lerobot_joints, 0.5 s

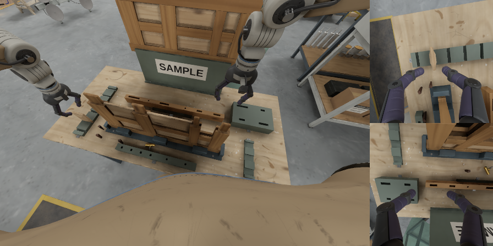R joints 120 27 -118 108 -69 21 99, 379 -224 233, -2 1 -100, 36 93 0, 66, tips 0 -42 146, 0 41 147. L joints 102 35 -129 64 -66 8 -87, 493 466 136, 9 23 -97, 89 -46 -3, 37, tips 0 31 146, 0 -23 145. Torso joints 518. Base. Camera 87 -7 610, 49 -7 -87, -13 -99 0
{"right_j1.pos": 120.1, "right_j2.pos": 27.5, "right_j3.pos": -117.6, "right_j4.pos": 107.9, "right_j5.pos": -69.2, "right_j6.pos": 21.3, "right_j7.pos": 99.3, "right_grip.pos": 52, "right_thumb_x.pos": 0.0, "right_thumb_y.pos": -41.5, "right_thumb_z.pos": 145.8, "right_index_x.pos": 0.0, "right_index_y.pos": 40.9, "right_index_z.pos": 146.5, "left_j1.pos": 102.1, "left_j2.pos": 34.8, "left_j3.pos": -129.0, "left_j4.pos": 64.2, "left_j5.pos": -66.2, "left_j6.pos": 7.7, "left_j7.pos": -86.9, "left_grip.pos": 29, "left_thumb_x.pos": 0.0, "left_thumb_y.pos": 30.7, "left_thumb_z.pos": 145.8, "left_index_x.pos": 0.0, "left_index_y.pos": -23.0, "left_index_z.pos": 145.4, "t1.pos": 517.8, "forward.pos": 0.0, "left.pos": 0.0, "turn_left.pos": 0.0}

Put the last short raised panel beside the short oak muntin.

{"right_j1.pos": 120.1, "right_j2.pos": 27.5, "right_j3.pos": -117.6, "right_j4.pos": 107.9, "right_j5.pos": -69.2, "right_j6.pos": 21.3, "right_j7.pos": 99.3, "right_grip.pos": 52, "right_thumb_x.pos": 0.0, "right_thumb_y.pos": -41.6, "right_thumb_z.pos": 146.1, "right_index_x.pos": 0.0, "right_index_y.pos": 41.3, "right_index_z.pos": 146.5, "left_j1.pos": 96.3, "left_j2.pos": 33.7, "left_j3.pos": -125.3, "left_j4.pos": 58.3, "left_j5.pos": -65.3, "left_j6.pos": 4.0, "left_j7.pos": -84.6, "left_grip.pos": 30, "left_thumb_x.pos": 0.0, "left_thumb_y.pos": 27.6, "left_thumb_z.pos": 145.9, "left_index_x.pos": 0.0, "left_index_y.pos": -27.1, "left_index_z.pos": 147.0, "t1.pos": 517.9, "forward.pos": 0.0, "left.pos": 0.0, "turn_left.pos": 0.0}
